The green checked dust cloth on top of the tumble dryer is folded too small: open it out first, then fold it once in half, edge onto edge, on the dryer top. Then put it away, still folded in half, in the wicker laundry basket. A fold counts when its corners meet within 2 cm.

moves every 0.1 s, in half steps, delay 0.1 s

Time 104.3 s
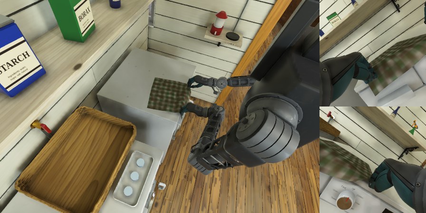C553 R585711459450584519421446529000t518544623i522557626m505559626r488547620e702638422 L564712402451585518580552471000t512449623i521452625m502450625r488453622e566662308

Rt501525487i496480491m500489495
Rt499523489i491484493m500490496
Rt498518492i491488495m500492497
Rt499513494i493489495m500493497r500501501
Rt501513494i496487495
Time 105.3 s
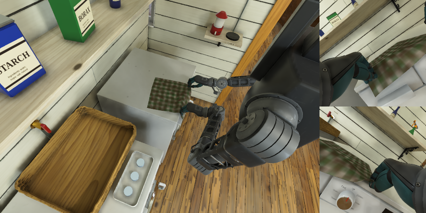C553 R585711459450584519421446529000t516544623i522556626m504559625r488547621e702638421 L564712402451585518580552471000t512449623i521452625m502450625r488453622e566662309

Rt502520490
Rm501490496
Rt501515493i496486494m501492497
Rt500509497i496489496m500494498r500502501
Rt499503499i497492497m500495499
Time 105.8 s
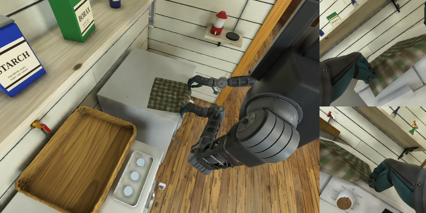C553 R585711459450584519421446529000t516545622i523556626m504559625r488547620e702638421 L564712402451585518580552471000t512449623i521452625m502450625r488453622e566662309

Ri498492497m500495499
Rt500505498
Rt501508497i499492497m501494498
Rt501510497i499491497
Rt501511496
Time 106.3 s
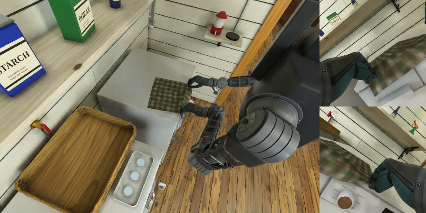C553 R585711459450584519421446529001t516542623i521555626m504560625r488549621e702638421 L564712402451585518580552471000t512449623i521451625m502450625r488453622e566662309

Rt501512496i499490497m501493498
Rt501512495i499490496
Rt501514495i499489496
Rt501515494i499489495m500492497
Rt501516493i499488495
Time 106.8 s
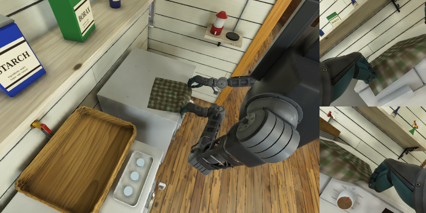C553 R585711459450584519421446529000t516543623i522555626m504559625r488549621e702638421 L564712402451585518580552471000t512449623i521452625m502450625r488453622e566662309

Rr500499500
Rt501517492i498487494
Rt501518492i498486494m501491497
Rt501519491r500499499
Rt502520491i498485494 L500502498t506478489i498515493m503506497r499496500
Rt502521490 Lt504505500i500493501m501491501r497480503
Rt502522489i497484493m500490496 L500504498t503530502i502475501m501477501r499475501
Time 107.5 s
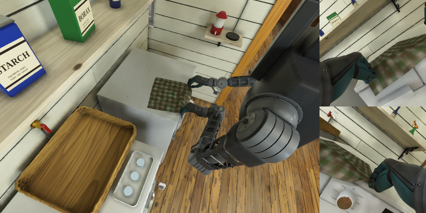C553 R585711459450584519421446529000t516543623i522554626m504559625r488547620e702638421 L565713402451585518580552471000t512450623i521451625m503449625r487451622e567662308

Rt502523489i498483493 Lt503535502i501471500m499474500r501477500
Rt503524488i498483492m501489496 L496504501i499468500m501478500r502483498
Rt503525488i498482492 Lt500515499i498481498m502484499r502489498
Rt503525487m501489496 Li499496499m502494499r500494499
Rt505526487i501481492 Li500503500m500499500
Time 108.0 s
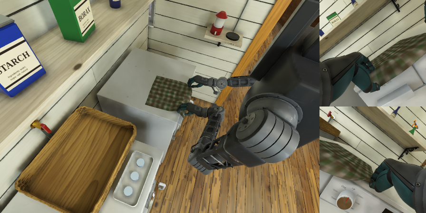C553 R585711459450584519421446529000t513544623i518555625m503560625r488547620e702638421 L564713402451585518580552471051t515484625i521417625m504419625r488422621e567662309

Rt506527486i502480491m501487495r500499500 L500502498
Rt505528485i500479490
Rt504528484 L502504498
Rr500499500 L500504498i500501500
L500504500
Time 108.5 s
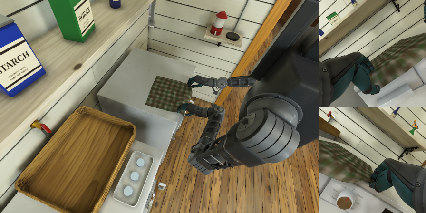C553 R585711459450584519421446529000t515545623i521554626m503560625r488546620e702638421 L564714402451585518580552471050t515486624i521420625m504420625r487420621e567662309

L500504498
Rr500501500 L500506500
Rr500502501 L500506500
L498506500
Rr500499500 L498506500
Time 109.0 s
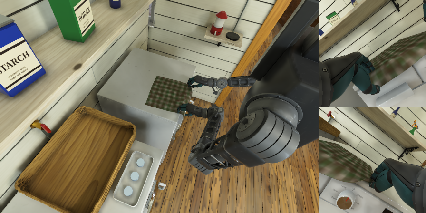C553 R585711459450584519421446529000t515545622i521554626m503560625r488547620e702638421 L564715402451585518580552471050t515486624i521421625m504420625r487420621e567662309

Rr500499499 L498508500
L498508500
Rr500501500
Rr500499500
L497506497m501502501
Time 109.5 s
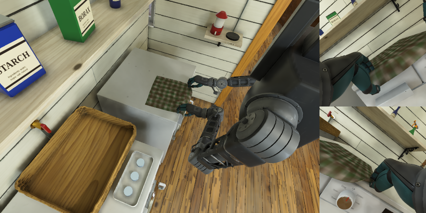C553 R585711459450584519421446529000t515545622i521554626m503560625r488546620e702638421 L564715402450585518580553471051t515486624i521420625m504419625r487420621e567662309

Li500501501
Rr500502501 L496506499
L496508499m500503500
Li500502500
L497506497
Rr500499499 L497504497m500504500
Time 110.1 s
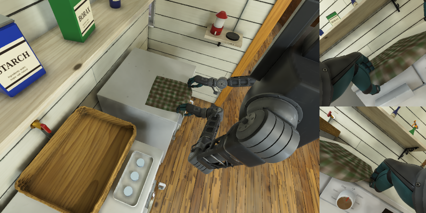C553 R585711459450584519421446529000t515545622i521554626m503560625r488547621e702638421 L563715403450585518580553471051t515486624i521420626m504419625r487420621e567662309

Li501502500
hold
Rr500499500
L498504498
Li500502499
Rr500501500
Rr500502501
Rr500501500 Lt500502500i499498500m501500500r500498500
Rr500499500 Lt500511500i499487500m500489500r500489500
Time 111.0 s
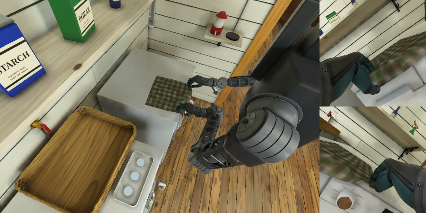C553 R585711459450584519421446529000t515545622i521554626m503560625r488547620e702638421 L563715403450585518580553471049t515486624i521422625m504421625r487420621e567662309

L497506497m500487500
L494506499i500491500m500487500
Rr500501500 L494502501m500496500
Rr500502501 L496502501m500501500
L496504501
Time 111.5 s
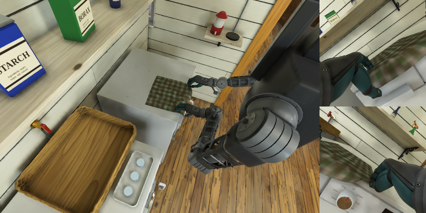C553 R585711459450584519421446529000t515545622i521554626m503560625r488547620e702638421 L562716403451585518580552471073t515497624i521409625m504408625r487409622e566662309

Rr500500499 L496508501
Rr500499499 L496508501
hold
Rr500499500
hold
Li500501500
Lm500502500
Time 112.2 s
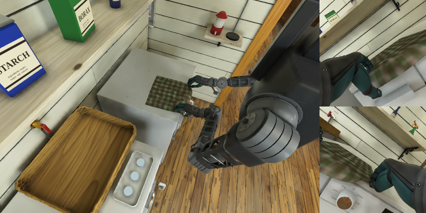C553 R585711459450584519421446529000t515545622i521554626m503560625r488546620e702638421 L561717403450585518580553471073t515497624i521409625m504409625r487409621e566661310

Rr500501500
Li500501501
L496504499m499502501
Rr500499500 L494504501i501502501
L492504500
L490506500m500503500
Rr500501500 L489506502
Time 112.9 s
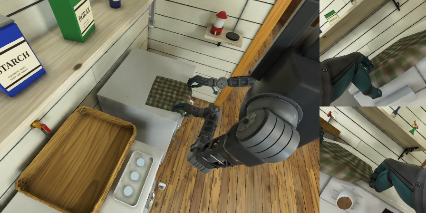C553 R585711459450584519421446529000t515545622i521554626m503560625r488546620e702638421 L560717404450585518580553471072t515497624i521410626m504409625r487409621e566661310

L489506502
L492506500
Rr500499500 Li500501499
hold
hold
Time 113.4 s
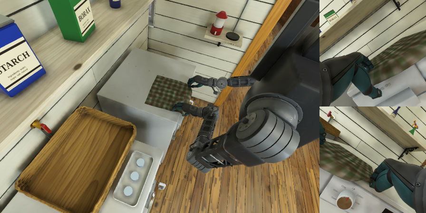C553 R585711459450584519421446529000t515545622i521554626m503560625r488546620e702638421 L558717405450585518580553471071t515497624i521410625m504410625r487409621e565661310

Rr500501500 Li500501500
L501506496
Lm500501501
Rr500499500 L501494496
L501476496i500501501
L499462496i500500501
Rr500501500 L500456498i500499500m500499499
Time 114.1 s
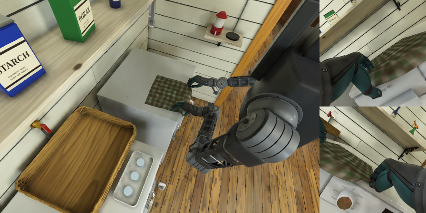C553 R585711459450584519421446529000t515545622i521554626m503560625r488546620e702638421 L558712404451585518580552471071t515497624i521411626m504411626r487409621e564661309

L500468500
L500486500
Rr500499500
hold
hold
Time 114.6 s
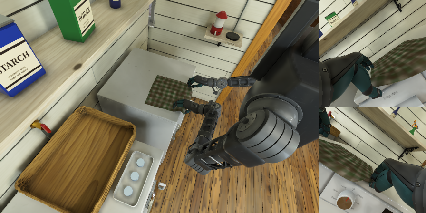C553 R585711459450584519421446529000t515545622i521554626m503560625r488546620e702638421 L558708404451585518580552471072t515497624i521410625m504410625r487409621e563661308

Rr500501500
hold
L502502498
Rr500499500
hold
L500500498
Rr500501500
Lt500494500i500505500m500505500r500505500
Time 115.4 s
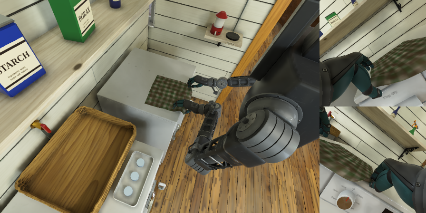C553 R585711459450584519421446529000t515545622i521554626m503560625r488546620e702638421 L558708404451585518580552471072t515497624i521410625m504410625r487409621e563661308

L505502497
Rr500499500 L509504496t500494500i500506500m500505500r500505500
L511504496t500495500i500505500m500505500r500505500
L507502497t500495500i500505500m500505500r500505500
Rr500501500 L505502497t500495500i500505500m500505500r500505500
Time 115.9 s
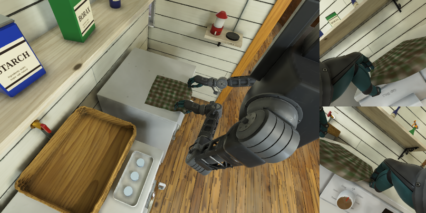C553 R585711459450584519421446529000t515545622i521554626m503560625r488546620e702638421 L560709404451585518580552471055t515489624i521418625m504418625r487417621e564661308

L505502497t500496500i500505500m500505500r500505500
L507502497t500496500i500505500m500505500r500505500
Rr500499500 L507502497t500496500i500505500m500505500r500505500
L507502495t500496500i500505500m500504500r500505500
L505502495t500496500i500505500m500504500r500505500
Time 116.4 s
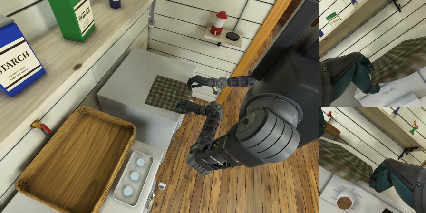C553 R585711459450584519421446529000t515545622i521554626m503560625r488546620e702638421 L561709403451585518580552471042t515482624i521426625m504425625r487425622e565662308

Rr500501500 L505502497t500496500i500505500m500504500r500505500
L507502497t500496500i500505500m500504500r500505500
L507502497t500496500i500505500m500504500r500505500
Rr500499500 L507502497t500496500i500505500m500504500r500505500
L505502497t500496500i500505500m500504500r500505500
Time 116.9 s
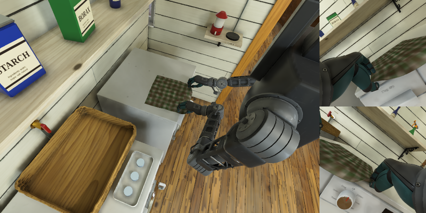C553 R585711459450584519421446529000t515545622i521554626m503560625r488547620e702638421 L562710403451585518580552471029t515477624i521434625m504431625r487433622e566662308

L505502497t500496500i500505500m500504500r500505500
Rr500501500 L505502497t500496500i500505500m500504500r500505500e495500503
L505504497t500496500i500505500m500504500r500505500
L505502497t500496500i500505500m500504500r500505500
Rr500499500 L505502497t500496500i500505500m500504500r500505500
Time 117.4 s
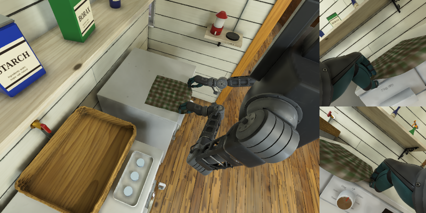C553 R585711459450584519421446529000t515545622i521554626m503560625r488547620e702639421 L563710402451585518580552471016t515471624i521441625m504438625r487440622e566662308

L505502497t500496500i500505500m500504500r500505500
L504502499t500496500i500506500m500505500r500505500
Rr500501500 L505502497t500495500i500506500m500505500r500505500
Rr500502501 Lt500495500i500506499m500505500r500505500
Lt500495500i500506498m500505500r500505500
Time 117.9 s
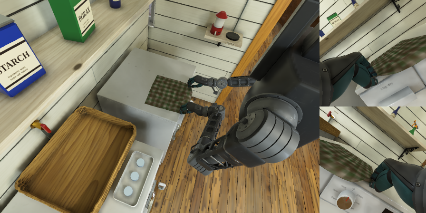C553 R585711459450584519421446529000t515545622i521554626m503560625r488547620e702639421 L564711402451585518580552471003t515465624i521449626m504445625r487448622e566662308

Rr500499500 Lt500495500m500505500r500505500
Rr500499499 Lt500494500m500505500
Lt500492499m500505500
Rr500501500 Lt500493498i499502499m500501499
Rr500499500 Lt502479492i498511496m500505497
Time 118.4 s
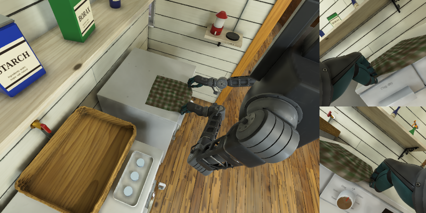C553 R585711459450584519421446529000t515545622i521554626m503560625r488546620e702639421 L564711402451585518580552471000t515464626i522449625m504450626r487453622e566662308

Rr500499500 Lt504467485i497518492m501509495
Lt505461480i497522489m501511494
Rr500501500
Rr500502501 Li496521489m501511494
hold
